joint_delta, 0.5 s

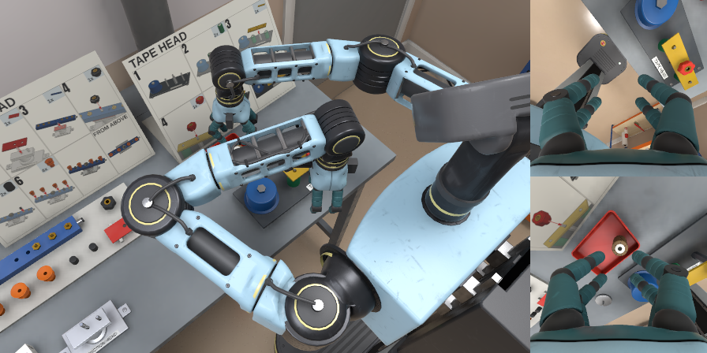R joints 87 0 -84 60 -96 93 12, 524 43 987, 0 0 -100, -67 -74 0, 34, tips 18 -25 131, 19 25 131, -19 25 131, -19 -25 131. L joints 95 22 -75 134 104 -98 -107, 244 28 1065, 0 -1 -100, 76 -65 0, 50, tips 19 33 131, 19 -33 131, -19 -34 131, -19 33 131. Torso joints 716. Base. Camera 14 370 1816, 39 -32 -87, -64 -77 0

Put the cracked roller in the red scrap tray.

R550543542633547570593500t500500500i500500500m500501500r500500500 L500500500499500500499499t500500500i500500500m500500500r500500500
